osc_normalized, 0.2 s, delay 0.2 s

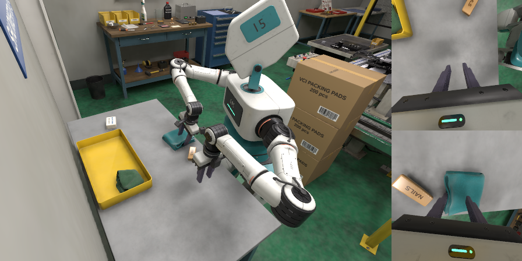R 342 -129 857, 13 -31 -94, 35 -87 34, 58. L 314 214 933, 5 -13 -99, -93 -36 0, 38. Base. Camera 511 767 1636, -20 -76 -62, -98 21 6

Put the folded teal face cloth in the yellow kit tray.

[-0.024, 0.050, 0.024, 0.000, 0.000, 0.000, 0.10, 0.000, 0.000, 0.000, 0.000, 0.000, 0.000, 0.41, 0.000, 0.000, 0.000]
